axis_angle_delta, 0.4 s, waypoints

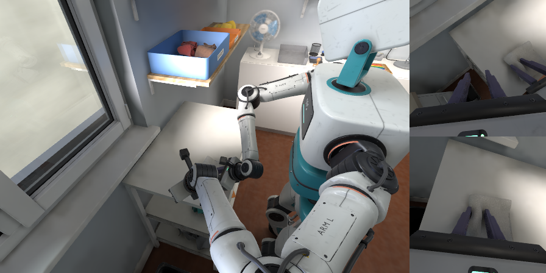R 438 48 805, 68 -20 -71, -11 -98 17, 37. L 489 217 917, 45 -27 -85, -52 -85 -1, 44. Base. Camera 254 578 1545, 27 -70 -66, -94 -34 -2

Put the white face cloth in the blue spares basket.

right position: -0.1 -0.9 -0.2; rotation: -0.16 0.97 -0.16 0.3; gripper: 2.0
left position: 0.1 0.1 -0.1
base: 0.0 0.0 0.0
